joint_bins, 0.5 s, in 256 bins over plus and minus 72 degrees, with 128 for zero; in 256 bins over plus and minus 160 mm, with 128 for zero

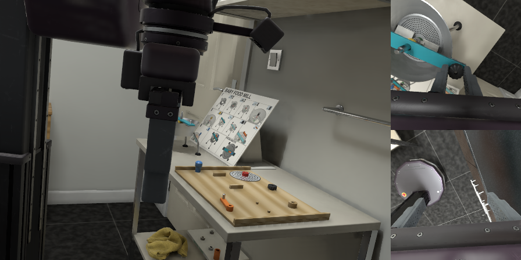R joints 30 129 -57 144 -52 5 117, 211 -402 250, 0 0 -100, 0 -100 0, 110. L joints 60 93 -97 49 -61 25 97, 208 764 149, 0 0 -100, -71 71 0, 26. Torso joints 829. Base. Camera 222 -759 360, 6 98 -18, 99 -3 13

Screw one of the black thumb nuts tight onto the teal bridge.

128 128 128 128 128 128 128 255 118 129 136 129 129 129 27 50 128 128 128 128
